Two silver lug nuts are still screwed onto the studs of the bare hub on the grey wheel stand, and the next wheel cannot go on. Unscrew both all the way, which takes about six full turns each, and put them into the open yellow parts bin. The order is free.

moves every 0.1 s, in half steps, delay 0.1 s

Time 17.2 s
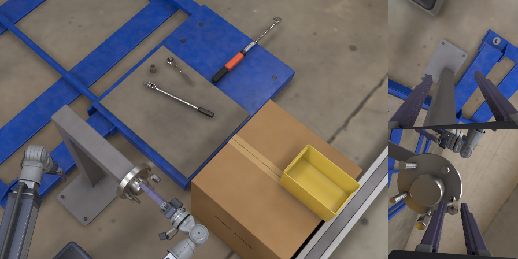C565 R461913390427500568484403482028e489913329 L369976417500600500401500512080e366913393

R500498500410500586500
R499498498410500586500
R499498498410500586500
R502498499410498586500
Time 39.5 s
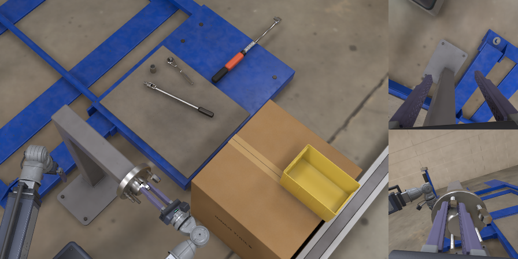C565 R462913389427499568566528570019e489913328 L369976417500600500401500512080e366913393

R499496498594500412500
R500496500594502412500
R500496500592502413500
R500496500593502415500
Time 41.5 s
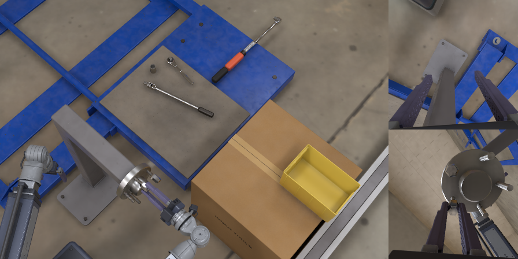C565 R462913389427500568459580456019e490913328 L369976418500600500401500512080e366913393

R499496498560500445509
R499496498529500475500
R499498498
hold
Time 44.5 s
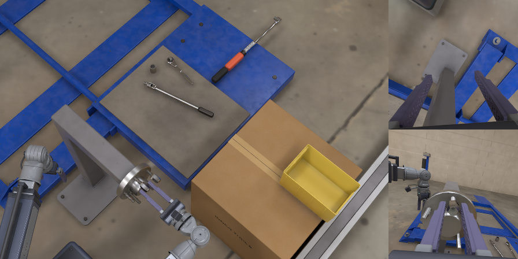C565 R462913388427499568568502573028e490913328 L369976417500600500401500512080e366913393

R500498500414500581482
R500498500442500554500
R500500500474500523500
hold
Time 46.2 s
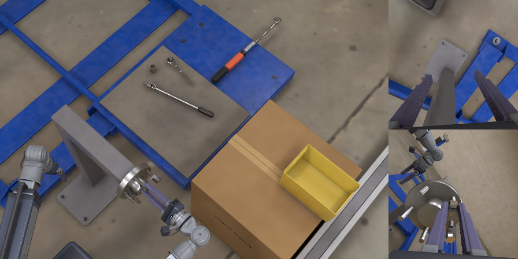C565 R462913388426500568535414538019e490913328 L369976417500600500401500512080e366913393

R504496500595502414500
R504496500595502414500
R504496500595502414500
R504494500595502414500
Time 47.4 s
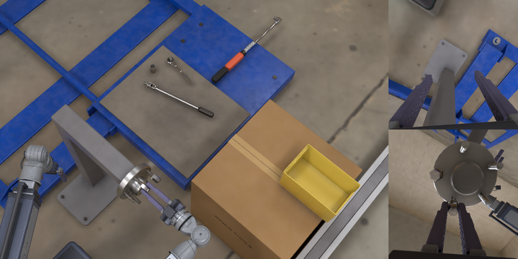C565 R462914389427500568441549436019e490913328 L369976418500600500401500512080e366913393

R503494493593500415500
R503494493587500421500
R503494493558500449500
R503496493527500478500
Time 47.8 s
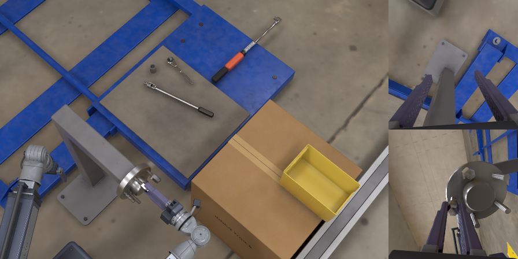C565 R462913389427500568484597483019e490913328 L369976418500600500401500512080e366913393

R503496493507500496500
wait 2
R502496492499500503514
R502496492499500503509
hold
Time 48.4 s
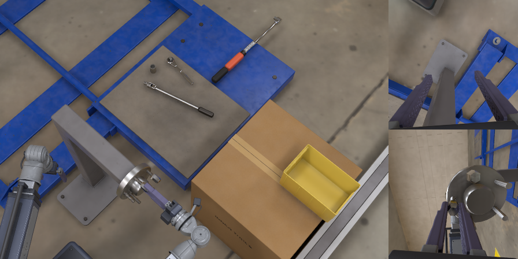C565 R462913389427500568489599488019e490913328 L369976418500600500401500512080e366913393

hold
R502498499500500500500
hold
hold
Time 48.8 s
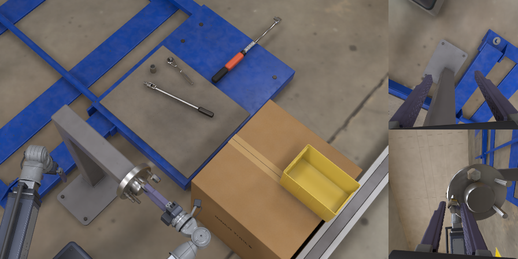C565 R463913388427500568488599488028e490913327 L369976417500600500401500512080e366913393

hold
R500498500480500517500
R500498500447500550500
R498498501419500575500
R498500501410500583500
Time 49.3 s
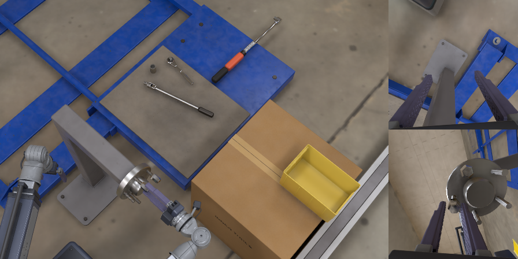C565 R463913388427499568468588466028e490913327 L369976417500600500401500512080e366913393

R500500500409498584500
R501498502408498587500
R501498502406500588500
R500498500406500588500
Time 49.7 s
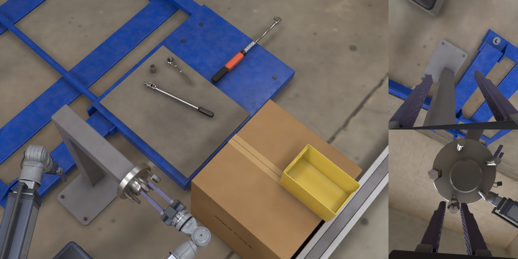C565 R462913388427499568434523429028e491913328 L369976417500600500401500512080e366913393

R499498498406498588500
R499498498408498587500
R499498498408498587500
R499498498409500584500
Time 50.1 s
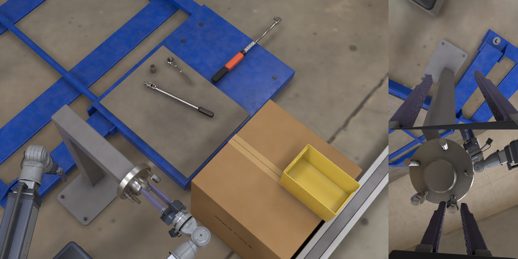C565 R462913388427499568446439441028e490913328 L369976417500600500401500512080e366913393

R500498500408500587500
R500498500406500588500
R501498502408498587500
R500498500408498587500
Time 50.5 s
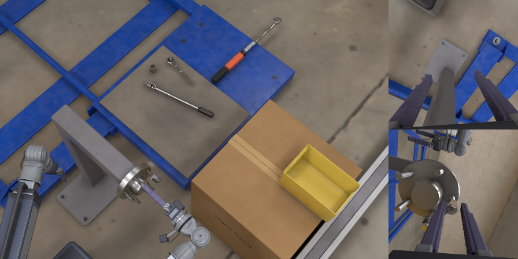C565 R462913388427499568497400496028e490913327 L369976417500600500401500512080e366913393

R500498500408498587500
R498498501406500588500
R499498503406500588500
R500498500408500587500
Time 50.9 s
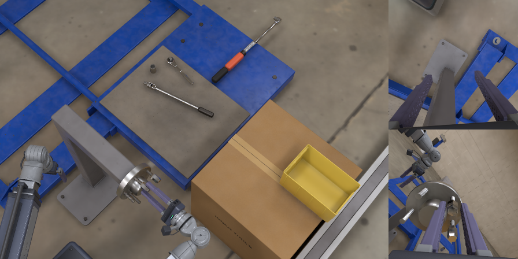C565 R462913388427499568550432553028e490913328 L369976417500600500401500512080e366913393

R500498500408498587500
R500498500408498587500
R501500502406500588500
R500500500406500588500
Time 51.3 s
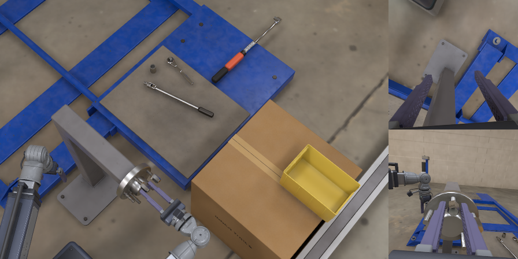C565 R462913388427499568568512573028e490913328 L369976417500600500401500512080e366913393

R500500500425500569482
R500498500460500537500
R500498500
R500498500498500501500
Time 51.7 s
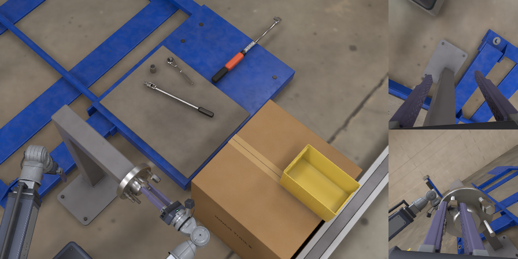C565 R462913388427500569553564556020e490913328 L369976417500600500401500512080e366913393

hold
hold
R499498498520500483500
R499498498553500450500
R499498498581500425500
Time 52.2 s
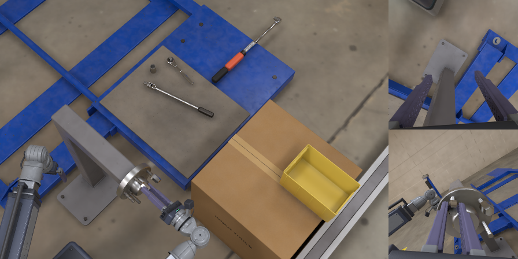C565 R462913388427499569557555561019e490913328 L369976417500600500401500512080e366913393

R499498498590500414500
R501498497592500413500
R500498500594500412500
R500496500594502412500
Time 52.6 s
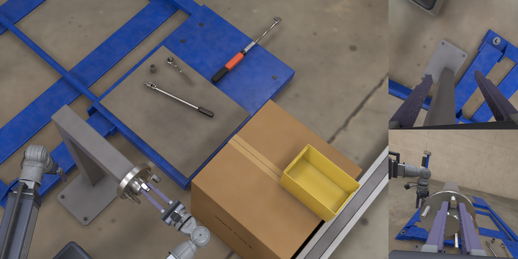C565 R462913388427499568566474571019e490913328 L369976418500600500401500512080e366913393

R500496500593502415500
R502496499593502415500
R503496501595502414500
R503496501595502414500
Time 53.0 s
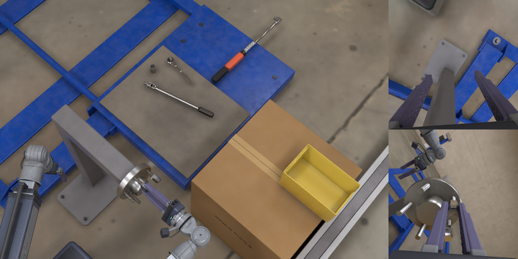C565 R462913388427500568529409531019e490913328 L369976418500600500401500512080e366913393

R503496501593502415500
R504496500593502415500
R504494500595502414500
R504494500595502414500
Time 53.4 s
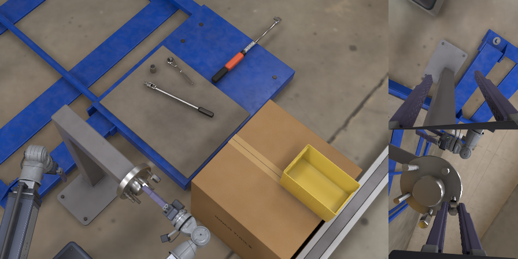C565 R462914388426500568471409469019e490913328 L369976418500600500401500512080e366913393

R504494500595502414500
R503494498595502414500
R505494497595502414500
R505494497595502414500
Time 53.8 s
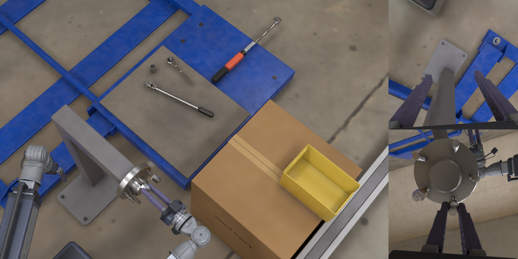C565 R462914388426500568435474429019e490913328 L369976418500600500401500512080e366913393

R504494495596502413500
R504494495596502413500
R504494495595502414500
R504494495595502414500
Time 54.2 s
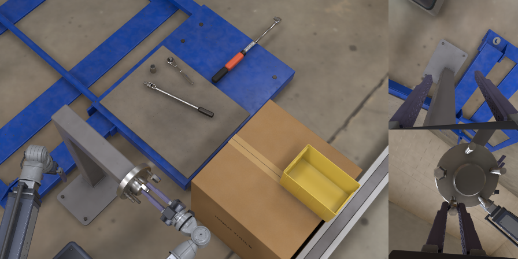C565 R462914388427500568445558440019e490913328 L369976418500600500401500512080e366913393

R504494495593500415500
R503494493575500431500
R504496495541500464500
R501496497514500489500
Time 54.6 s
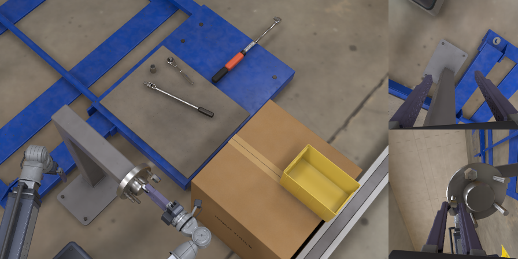C565 R463913388427500568487598486019e491913328 L369976417500600500401500512080e366913393

R499496498502500499500
hold
hold
R502498496
R508498490
